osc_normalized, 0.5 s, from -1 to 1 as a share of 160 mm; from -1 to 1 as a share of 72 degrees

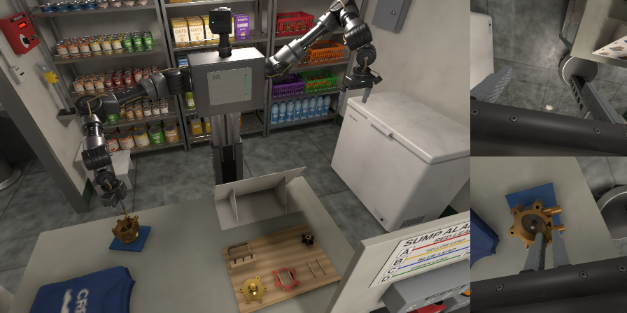R 445 -580 176, 0 0 -100, -93 35 0, 12. L 370 517 481, 0 0 -100, 0 -100 0, 110. Base. Camera 1256 -236 1023, -76 16 -63, 24 97 -4

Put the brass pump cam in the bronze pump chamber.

[0.030, 0.027, -0.048, 0.000, 0.000, 0.010, 0.99, 0.000, 0.000, 0.000, 0.000, 0.000, 0.000, -1.00, 0.000, 0.000, 0.000]
